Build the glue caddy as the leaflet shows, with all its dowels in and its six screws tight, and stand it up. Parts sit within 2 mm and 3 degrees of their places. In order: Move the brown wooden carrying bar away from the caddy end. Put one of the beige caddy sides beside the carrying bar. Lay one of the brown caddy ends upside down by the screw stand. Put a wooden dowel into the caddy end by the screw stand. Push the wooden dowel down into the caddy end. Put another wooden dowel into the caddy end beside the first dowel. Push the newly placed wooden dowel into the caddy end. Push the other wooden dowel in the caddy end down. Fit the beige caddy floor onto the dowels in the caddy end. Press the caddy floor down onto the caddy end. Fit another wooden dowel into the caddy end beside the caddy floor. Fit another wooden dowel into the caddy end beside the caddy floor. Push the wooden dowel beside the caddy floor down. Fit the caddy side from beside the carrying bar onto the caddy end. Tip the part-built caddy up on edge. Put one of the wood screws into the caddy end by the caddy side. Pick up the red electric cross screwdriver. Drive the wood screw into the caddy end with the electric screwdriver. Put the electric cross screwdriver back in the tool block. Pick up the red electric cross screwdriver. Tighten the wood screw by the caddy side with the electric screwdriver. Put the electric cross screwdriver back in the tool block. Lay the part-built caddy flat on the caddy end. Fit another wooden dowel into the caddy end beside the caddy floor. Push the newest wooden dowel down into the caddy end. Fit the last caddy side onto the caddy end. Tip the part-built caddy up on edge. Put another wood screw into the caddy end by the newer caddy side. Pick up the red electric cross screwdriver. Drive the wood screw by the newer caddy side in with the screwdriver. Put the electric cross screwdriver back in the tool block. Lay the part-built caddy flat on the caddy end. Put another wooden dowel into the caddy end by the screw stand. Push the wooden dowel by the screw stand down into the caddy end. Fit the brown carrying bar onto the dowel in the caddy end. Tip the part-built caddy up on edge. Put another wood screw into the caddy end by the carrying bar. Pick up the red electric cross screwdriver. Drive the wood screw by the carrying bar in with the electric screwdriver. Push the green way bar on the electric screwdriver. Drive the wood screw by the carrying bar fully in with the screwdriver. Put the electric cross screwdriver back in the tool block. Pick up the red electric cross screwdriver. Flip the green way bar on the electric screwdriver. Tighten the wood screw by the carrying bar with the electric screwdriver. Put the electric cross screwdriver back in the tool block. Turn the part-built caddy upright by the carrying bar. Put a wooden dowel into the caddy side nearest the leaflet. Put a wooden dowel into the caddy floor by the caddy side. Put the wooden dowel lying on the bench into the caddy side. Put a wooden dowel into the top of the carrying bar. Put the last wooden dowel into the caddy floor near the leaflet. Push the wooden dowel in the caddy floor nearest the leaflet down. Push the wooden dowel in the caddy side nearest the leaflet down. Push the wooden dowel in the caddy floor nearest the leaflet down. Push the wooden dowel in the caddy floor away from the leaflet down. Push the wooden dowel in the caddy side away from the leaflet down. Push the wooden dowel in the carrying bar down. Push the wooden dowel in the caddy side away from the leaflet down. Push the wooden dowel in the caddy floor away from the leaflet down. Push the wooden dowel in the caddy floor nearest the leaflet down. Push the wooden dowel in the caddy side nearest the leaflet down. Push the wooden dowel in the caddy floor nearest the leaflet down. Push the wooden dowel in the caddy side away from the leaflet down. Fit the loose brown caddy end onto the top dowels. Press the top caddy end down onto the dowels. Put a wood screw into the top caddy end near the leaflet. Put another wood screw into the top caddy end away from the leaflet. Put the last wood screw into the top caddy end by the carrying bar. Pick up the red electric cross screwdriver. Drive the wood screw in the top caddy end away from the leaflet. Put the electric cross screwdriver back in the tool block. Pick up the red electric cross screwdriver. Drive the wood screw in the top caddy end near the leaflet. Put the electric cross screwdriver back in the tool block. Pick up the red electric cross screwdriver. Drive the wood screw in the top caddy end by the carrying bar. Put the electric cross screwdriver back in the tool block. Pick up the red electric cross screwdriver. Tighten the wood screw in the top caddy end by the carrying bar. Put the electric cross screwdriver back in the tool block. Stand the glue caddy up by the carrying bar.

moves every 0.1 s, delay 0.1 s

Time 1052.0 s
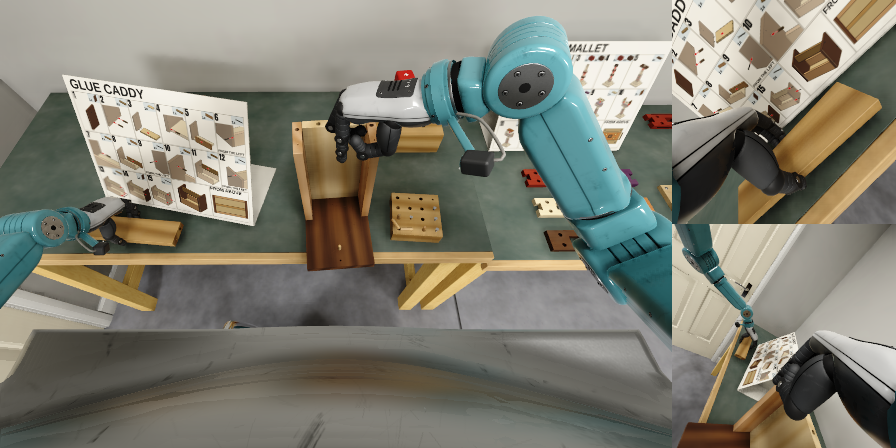C562 R502580319466594503412467534000t521544580i518548624m506544575e590584282 L371660331489599501491500400053t514488624i520420625m505420626e382584242 E500562

hold
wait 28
L502492499500500498500
L503484498500500496500
L503476497500499493500
